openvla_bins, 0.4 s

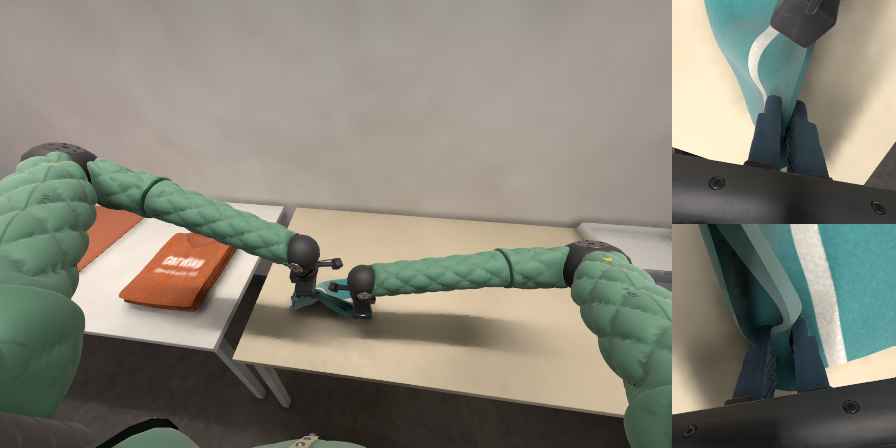R 77 288 765, 2 64 77, -1 -77 64, 15. L -76 204 688, 3 65 76, -5 76 -65, 7. Base. Camera 744, 0 -75 -66

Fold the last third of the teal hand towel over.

134 143 111 128 132 131 17 123 155 123 134 134 134 15 128 128 128
